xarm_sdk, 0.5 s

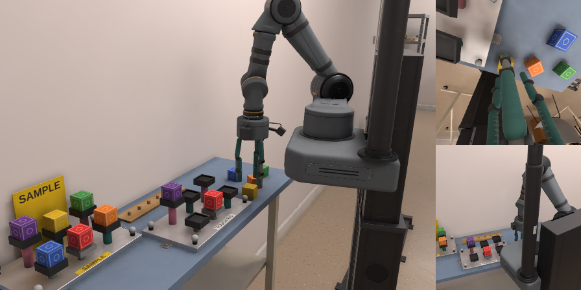R 285 -56 66, 0 0 -100, 78 -63 0, 60. Base. Camera 46 1133 543, 27 -92 -29, -96 -28 0
arm.set_servo_cartesian([284.8, -56.4, 66.3, 179.9, -0.1, 51.0])
arm.set_gripper_position(400)
base.move(0.0, 0.0, 0.0)

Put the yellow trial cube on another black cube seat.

arm.set_servo_cartesian([285.2, -55.4, 28.9, 180.1, -0.5, 51.0])
arm.set_gripper_position(354)
base.move(0.0, 0.1, 0.0)
